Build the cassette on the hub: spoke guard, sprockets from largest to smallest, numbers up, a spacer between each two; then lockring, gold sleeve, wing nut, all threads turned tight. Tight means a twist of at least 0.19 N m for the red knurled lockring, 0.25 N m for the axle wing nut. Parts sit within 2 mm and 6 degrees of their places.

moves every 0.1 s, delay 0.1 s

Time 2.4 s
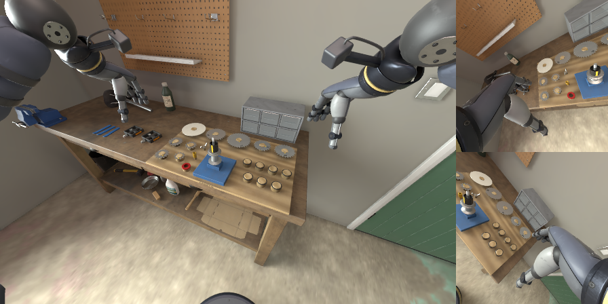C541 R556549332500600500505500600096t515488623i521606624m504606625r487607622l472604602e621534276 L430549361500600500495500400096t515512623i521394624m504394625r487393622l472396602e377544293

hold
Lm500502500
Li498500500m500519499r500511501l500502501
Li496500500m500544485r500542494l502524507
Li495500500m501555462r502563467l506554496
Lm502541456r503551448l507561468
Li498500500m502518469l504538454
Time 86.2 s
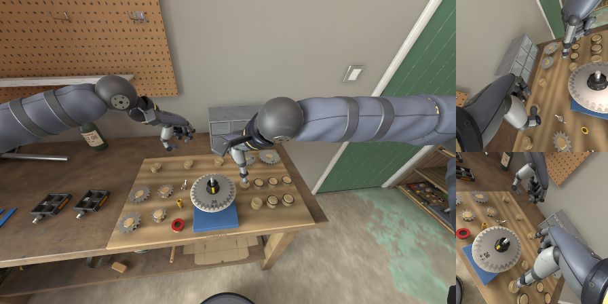C541 R501578330499600502448498585072t515488623i515605624m506544575r490540566l478539560e596530301 L460578353500600500432500427016t517475606i517431608m506456575r490460566l478461560e377539292

hold
hold
hold
hold
hold
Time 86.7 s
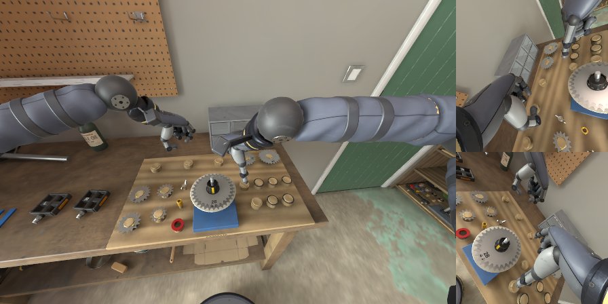C541 R501578330499600502448498585072t515488623i515605624m506544575r490540566l478539560e596530301 L460578353500600500432500427016t517475606i517431608m506456575r490460566l478461560e377539292

hold
R499500499499501501500
R498500498497502502500
R496500498495503504500
R494500496492505507500
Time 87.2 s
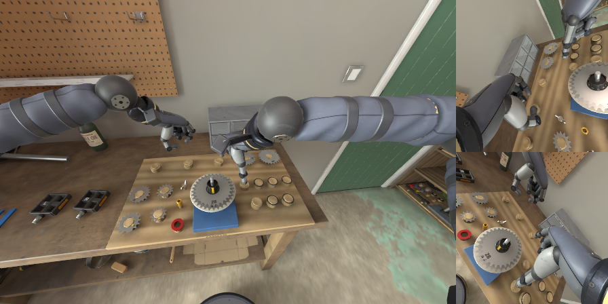C541 R501578330497600499449499586072t515488623i515605624m506544575r490540566l478539560e596530301 L460578353500600500432500427016t517475606i517431608m506456575r490460566l478461560e377539292

R492500495489507509500
R490499494486508511500
R488497493483510513500
R486495493480512515500
R485491494477514516500
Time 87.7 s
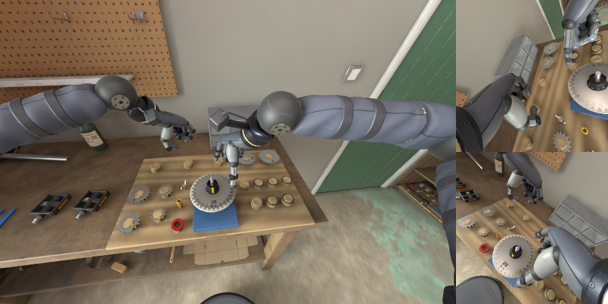C541 R494577326474594476462513592072t515488623i515605624m506544575r490540566l478539560e596535302 L460578353500600500432500427016t517475606i517431608m506456575r490460566l478461560e377539292

R484488494473516518500
R483485495470518519500
R483480498467519520500
R484475501463520521500
R487471506460520521500
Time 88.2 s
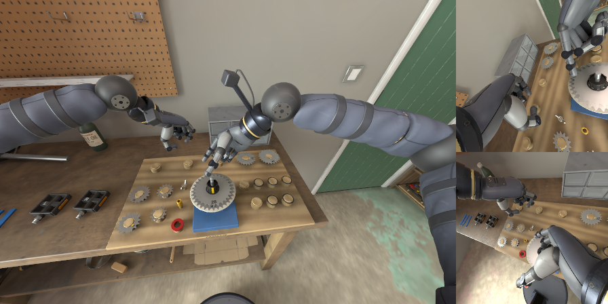C541 R484567323433555449480552583072t515488623i515605624m506544575r490540566l478539560e597543304 L460578353500600500432500427016t517475606i517431608m506456575r490460566l478461560e377539292

R490467512456521522500
R495464519452521522500
R501462526449520523500
R508462534446519524500
R515464541442517524500
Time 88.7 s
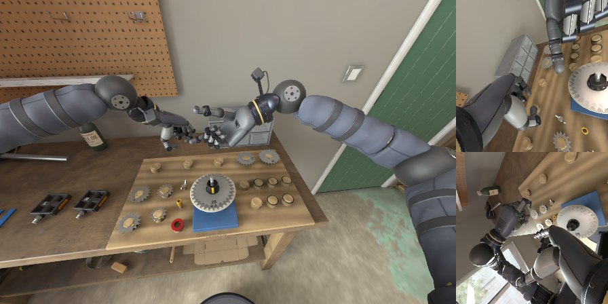C541 R480545334408477469469592523072t515488623i515605623m506544575r490540566l478539560e598555304 L460578353500600500432500427016t517475606i517431608m506456575r490460566l478461560e377539292

R524468549440515525500
R533473554438512527500
R538479554437509528500
R535484546439506526500
R527487533444504522500
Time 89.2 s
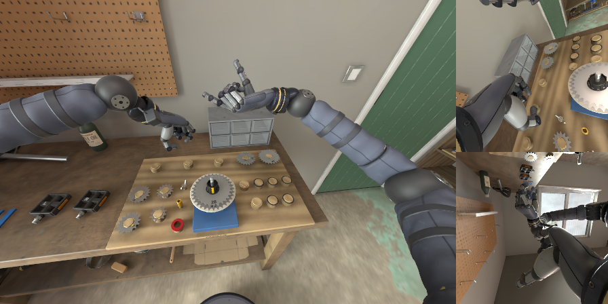C541 R497528364432442545427542446072t515488623i515605623m506544575r490540566l478539560e599569301 L460578353500600500432500427016t517475606i517431608m506456575r490460566l478461560e377539292

R519489523448502519500
R514492516449500519500
R513496513449498520500
R513500512449497521500
R513504511449498522500
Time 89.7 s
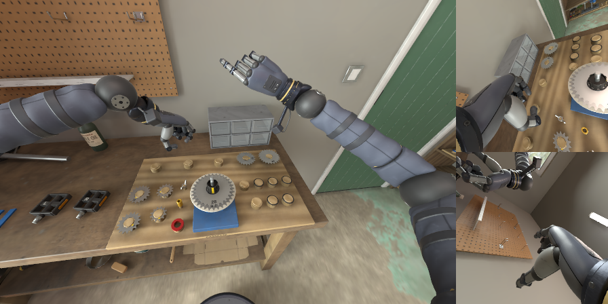C541 R508526377448487584429453448072t515488623i515605623m506544575r490540566l478539560e604567298 L460578353500600500432500427016t517475606i517431608m506456575r490460566l478461560e377539292

R513506508449498523500
R513509506450498524500
R512511504451500525500
R509515504450502525500e508492494
R500519503453504520500e503489499
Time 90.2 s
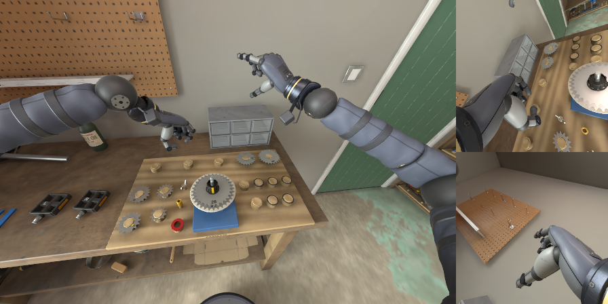C541 R514533380439538569466408520072t515488623i515605623m506544575r490540566l478539560e610563294 L460578353500600500432500427016t517475606i517431608m506456575r490460566l478461560e377539292

R485521501464505508500e491492509
R469525495476501493500e481494517
R461527487483496484500e476495520
R460528478485491481500e475496519
R463527469486488480500e474494518
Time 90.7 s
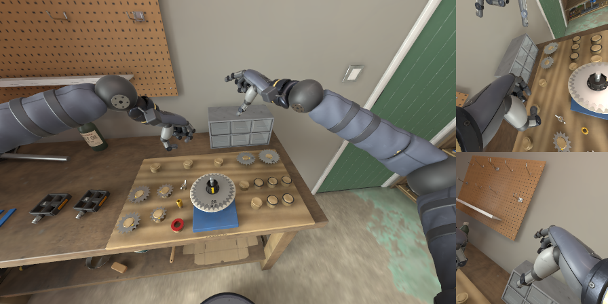C541 R501548376442570541466433566072t515488623i515605623m506544575r490540566l478539560e604558300 L460578353500600500432500427016t517475606i517431608m506456575r490460566l478461560e377539292

R473525466486487480500e477493515
R491521472487490482500e485497509
R514514486488498486500e496500502
R533510499489506489500e505501497
R543508505489511491500e510504494
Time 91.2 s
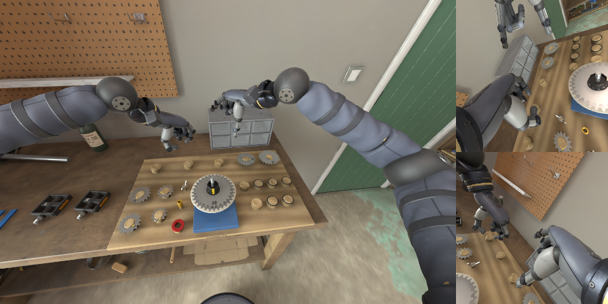C541 R498561362463592514441465573072t515488623i515605623m506544575r490540566l478539560e595558306 L460579353500600500432500427016t517475606i517431608m506456575r490460566l478461560e377540292

R544505506490512493500e511503493
R541504504491511493500e511501493
R537504502492511494500e509502494
R532503500493510495500e507502495
R528503499493508495500e507501495
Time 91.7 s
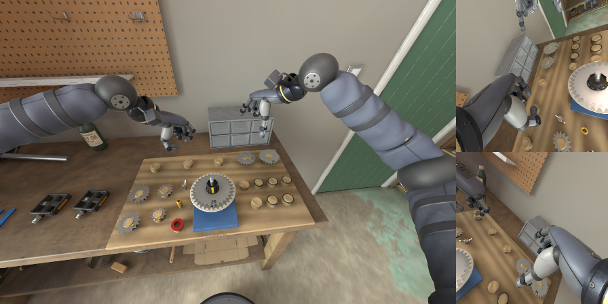C541 R520563363476597503455486588072t515488623i515605623m506544575r490540566l478539560e601559302 L460578353500600500432500427016t517475606i517431608m506456575r490460566l478461560e377539292

R524502498494506496500e504501497
R520501498496506497500e504501497
R515501499497505497500e504500497
R510501499498503498500e501501499
R506500499498501499500e500500500
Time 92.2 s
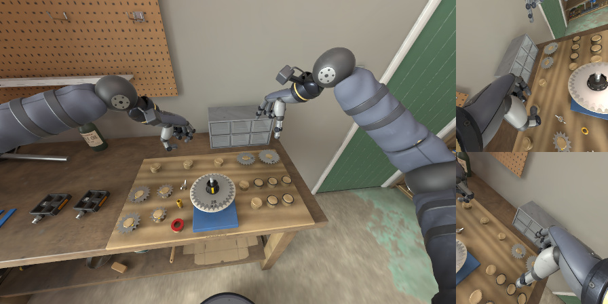C541 R531564362482598497464496593072t515488623i515605623m506544575r490540566l478539560e603560300 L460578353500600500432500427016t517475606i517431608m506456575r490460566l478461560e377539292

hold
hold
hold
hold
R504505504500501500500t500509502i500490502 L506502503500498500500
R508512509500502501500t500516501i500482498 L514505508500496499500
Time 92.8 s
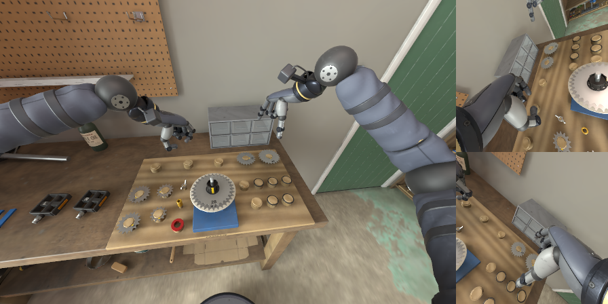C541 R532564362483598496465498593072t515488623i515605623m506544575r490540566l478539560e604560299 L460578353500600500432500427016t517475606i517431608m506456575r490460566l478461560e377539292

R516521516499503503500t500516498i500483496 L526510514499494499500
R523529522499503504500t500511495i500487488 L536514519499492499500
R528537528499504504500t500510488i501488485 L545518525500489499500
R531542532499506505500t500510485i501490488 L551520528500487498500e545498536
R533544533499506505500t501511487i502490494 L553520529500486497500e551499535
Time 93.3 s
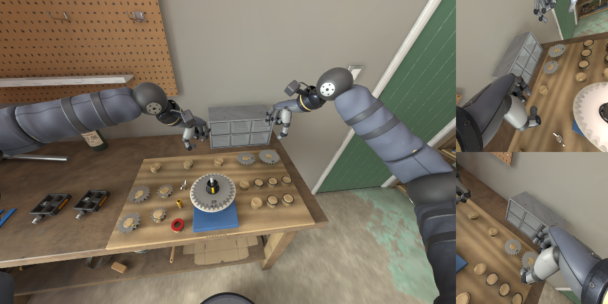C541 R541577371478597495470498595039t515508619i515580613m506544575r490540566l478539560e606567296 L476584361502600499442500419016t517475606i517431608m506456575r490460566l478461560e389539304

R532544533499506505500t501512493i501492499 L553520529500486498500e555502532
R530543531500506505500t501510498i500495500 L553520528500486498500
R528542529500505504500t500501500i500499500m500500499 L553520529501486497500
R523537523500504503500t500499499m500500498r500500499l501500498 L553521529501486497500
R516531517500503502500t500500499i500499500m500499500r500500501l501500500 L553521529501487498500e566513513
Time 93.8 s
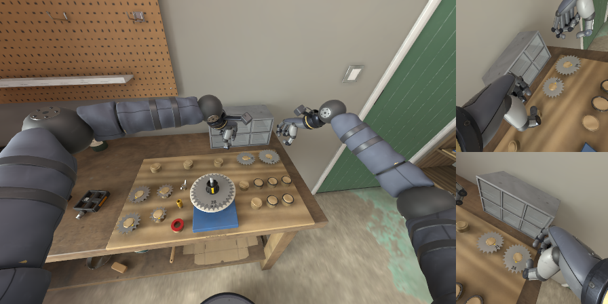C541 R558601388468595496480497598018t517523607i517570608m506544574r490540566l478539560e605576294 L505595376507600498465501406016t517475606i517431608m506456575r490460566l478461560e419541320

R509522509500502501500t500502500m500500501 L551521527502487498500e566515507
R503512503501501501500t500501500m500500501r499500500 L547521525502488498500e564518501
R500505501t500501500i500498499m500500498r499501498l500500499 L537520520501490498500e554524497
Ri500499500m500500499r500501500l499500500e499502500 L526518514501493499500e541528495
Rt500501500i500499500m500500499r500500499l500500499 L514515509501496499500e524522495
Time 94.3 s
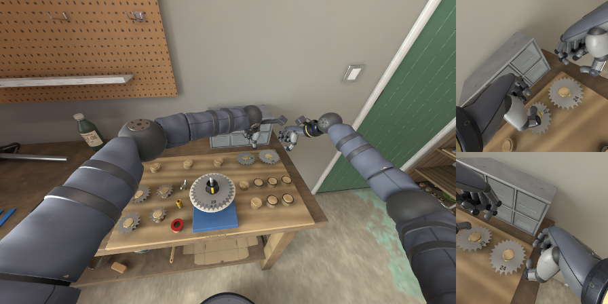C541 R563611393465594497483497599018t516523606i517568608m506543574r490540565l479539559e603580294 L531606390510599500486502401016t517475606i517431608m506456575r490460566l478461560e453551322

Rt501501500i500501500m500500501r500500501l500500501 L505511505501498499500e510513497
Ri500501500 L501506501e502507499
Re502498500 L500502500501499500500
hold
hold
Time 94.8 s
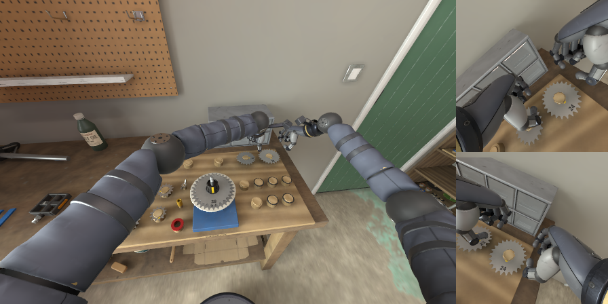C541 R563611393466594497483497599016t517525606i517569607m506543574r490540566l478539560e603580294 L536611392511599502490503401016t517475606i517431608m506456575r490460566l478461560e461558321

hold
hold
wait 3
R500504499499500500500 L499502500
R500508499 L499506500500501500500
R500512500 L499511500
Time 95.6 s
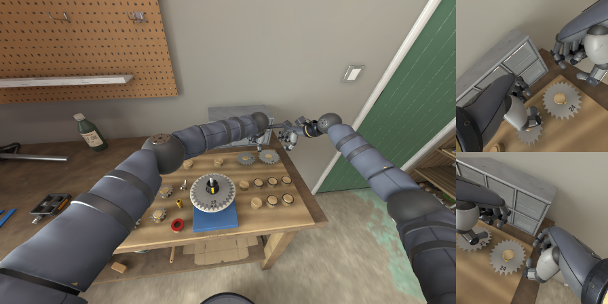C541 R563612393465594497483497599016t517525606i517569607m506543574r490540566l478539560e603580295 L535612392511599502491503400016t517475606i517431608m506456575r490460566l478461560e461558321

R500515500 L499515500
R500520500 L500520500
R500523499 L500523499
R501522500 L500523499
R500520500 L500519500
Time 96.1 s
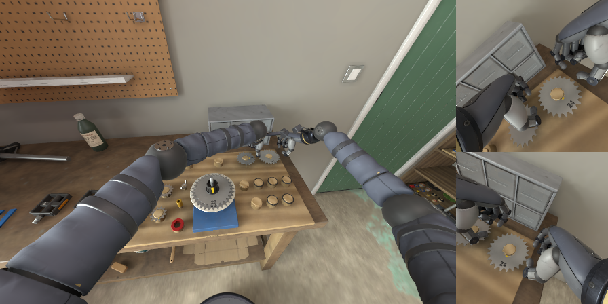C541 R563621393465594497483497599016t517525606i517569607m506543574r490540566l478539560e602584294 L535621392511599502490503401016t517475606i517431608m506456575r490460566l478461560e461563320

R499516500 L500516500e503514497
R500514499 L500513500e503513497
R500511499 L500511499
R500508500 L500508500
R500504500
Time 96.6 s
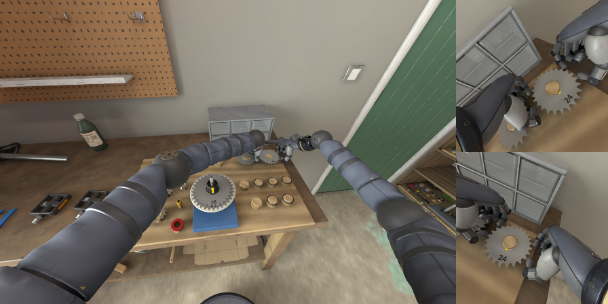C541 R563630393465594497483497599016t517525606i517569607m506543574r490540566l478539560e600587293 L535630392511599502490503401016t517475606i517431608m506456575r490460566l478461560e463569319

L500501500
R498500499500500501500 L501500499500500499500
R496500499499500503500 L503500499500500497500
R495500499499500504500 L505499500500500496500
R495500499499500504500 L505500500499500496500
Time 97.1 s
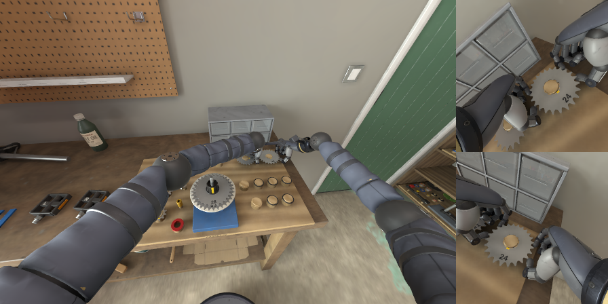C541 R562631393464593496483498599016t517525606i517569607m506543574r490540566l478539560e600588293 L536631392513599502490503401016t517475606i517431608m506456575r490460566l478461560e463570319

R495500499499500504500 L505500499499500496500
R495500499500500503500 L505500499500500496500
R496500499500500502500
R497499499 L502499500500500499500
R499496499500500501500 L501496500
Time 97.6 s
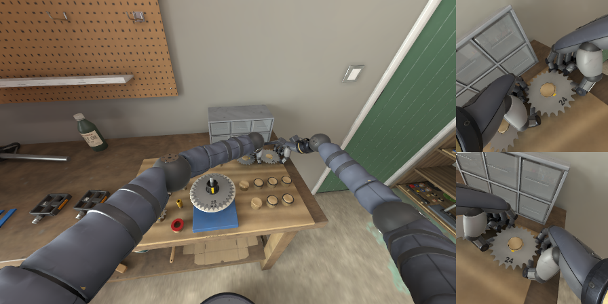C541 R560631392458591495483497599016t517525606i517569607m506543574r490540566l478539560e599589293 L539631392519598501490503401016t517475606i517431608m506456575r490460566l478461560e463571318

R500493500 L501494499
R500492500 L500493500
R499493500 L500493500
R500496500
hold
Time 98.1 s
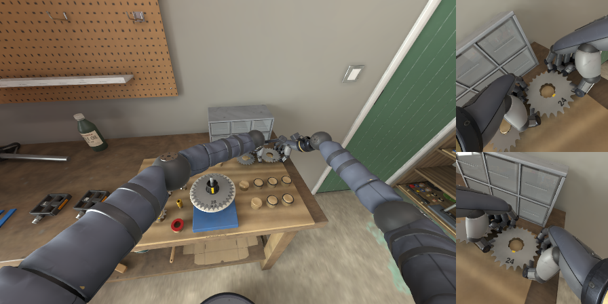C541 R559628392457590495483497599016t517525606i517569607m506543574r490540566l478539560e600589293 L539628392520598501490503401016t517475606i517431608m506456575r490460566l478461560e463570319

hold
Lt501500500
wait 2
R496497496 L496497496
R492493491500501500500 L492493492
R486488484 L486487486500501500500
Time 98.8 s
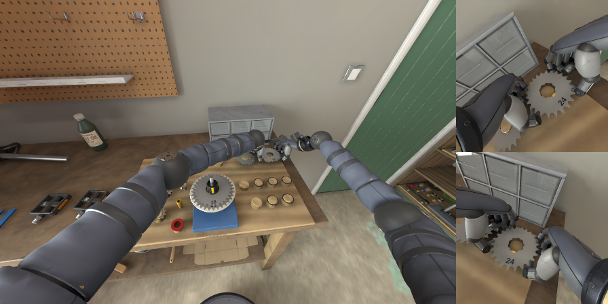C541 R559628392457590495483497599016t517525606i517569607m506543574r490540566l478539560e600589292 L538628391520598501490503401016t517475606i517431608m506456575r490460566l478461560e461570319

R480483479500502500500e515496489 L480482480500502500500
R476479473 L475478475500502499500
R473475470500502500500 L472477472499503500500
R471475468499503500500 L471475470499503500500t499500500e455485501
R471475468 L471475470499503500500e456484498
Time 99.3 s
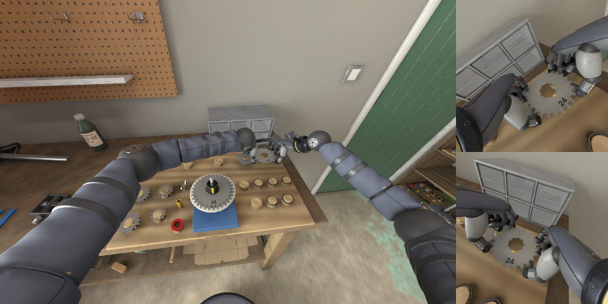C541 R548618380457590497487497599016t517525606i517569607m506543574r490540566l478539560e608587286 L527618380520598501487504401016t518475606i517431608m506456575r490460566l478461560e440566322

R471475469500502500500 L471475470499503500500e460485496
R471475469500502500500 L472475470499503500500
R472475469499502501500 L472475470499503500500
R472474469499502501500 L471475471499503501500
R472473470500502500500 L472473472
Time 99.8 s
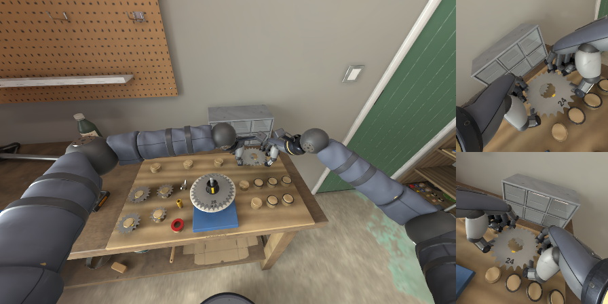C541 R532605363457590499492497600016t517525606i517569607m506543574r490540566l478539560e610585285 L512605364521598500482503402016t517475606i517431608m506456575r490460566l478461560e418558320

R473472471500502500500 L473472472499502500500
R474471471499502500500 L474469473499503500500
R474470472499502500500 L475470474499503501500t501500500e473481486
R475474473500502500500 L476474475500503501500e475482485
R476480474500502500500 L476479475500503500500
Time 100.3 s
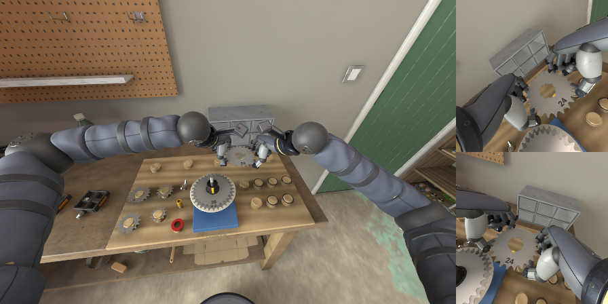C541 R517590348457590501497497600016t517525606i517569607m506543574r490540566l478539560e605582292 L497590350520598499478503402016t517475606i517431608m506456575r490460566l478461560e401551314

R476487474 L476487475499502500500
R475492474500501500500 L476492476499502500500
R476498473499502500500e479496515 L476497475499503500500
R477499474500502500500 L477499476
R480501478500501499500 L480501479500502500500
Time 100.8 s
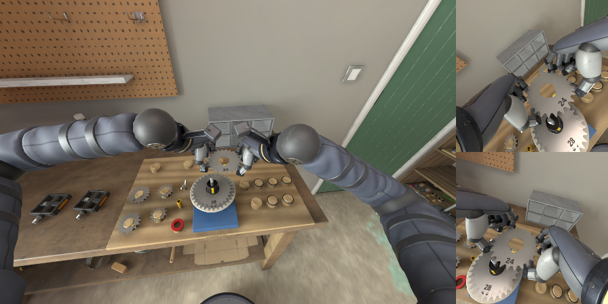C541 R504583334457590503501497600016t517525606i517569607m506543574r490540566l478539560e595579301 L483583336520598498474503404016t517475606i517431608m506456575r490460566l478461560e387548304

R484503483500501499500 L485503484t499500500
R490507489499501500500 L490507490499501501500
R494512493 L495512494
R498517497 L498516497
R500519499 L500519499
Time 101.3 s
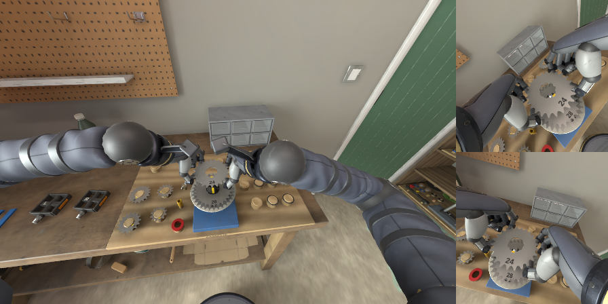C541 R496586326457590503503498600016t517525606i517569607m506543574r490540566l478539560e588581305 L476586329520598497472503404016t517475606i517431608m506456575r490460566l478461560e379550296

R500518500 L500519500t501500500
R500516500 L500516500e497505499
R500512500 L500511500
R501508500 L500507500
hold
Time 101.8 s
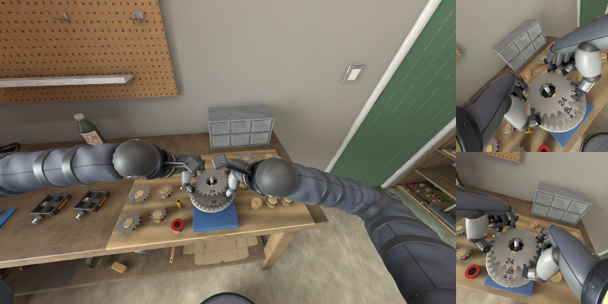C541 R496595325457590503502498600016t517525606i517569607m506543574r490540566l478539560e589586301 L476595329519598497472503404016t517475607i517431608m506456575r490460566l478461560e378554296

L500501500
hold
hold
hold
R500501500501501500500 L500501500500501500500
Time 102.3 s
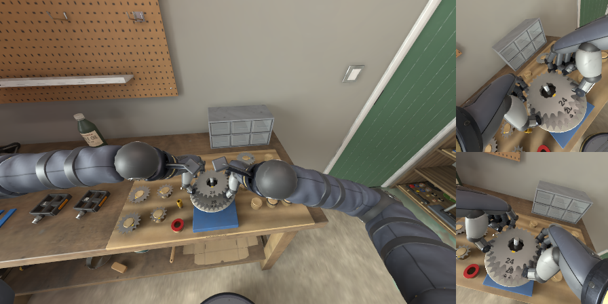C541 R496596325457590503503498600016t517525606i517569607m506543574r490540566l478539560e590587301 L476596329519598497472503404016t517475607i517431608m506456575r490460566l478461560e378554296

R500503500 L501502501
R500503499500501500500 L500503501
R500503499 L500503500
R500505500 L500505499t499500500
R500506500 L500506499
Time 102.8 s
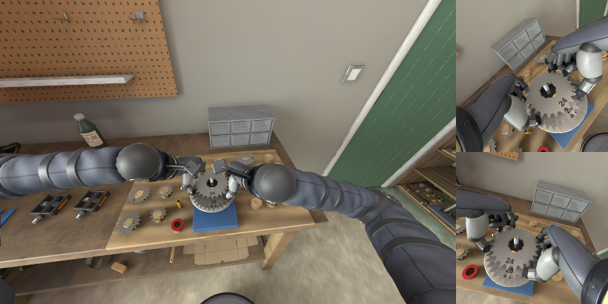C541 R496597325457590504504497600016t517525606i517569608m506543574r490540566l478539560e589588300 L476597329519598497471503404016t517475607i517431608m506456575r490460566l478461560e378555295

hold
hold
Lt501500500
hold
hold
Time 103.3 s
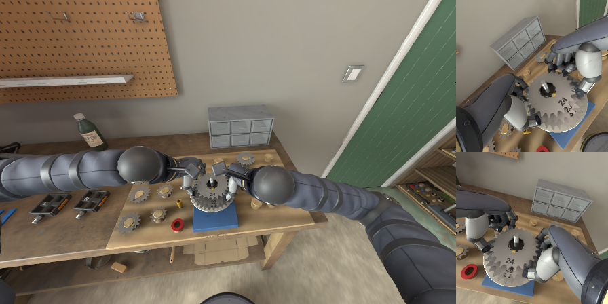C541 R496599326457590504504497600016t517525606i517569608m506543574r490540566l478539560e590589300 L476599329519598497471503404016t517475607i517431608m506456575r490460566l478461560e378556295

R501500500 L501500501
R501500501
R501500502 L501500502
R501500502 L501500502
R501500502 L501500502
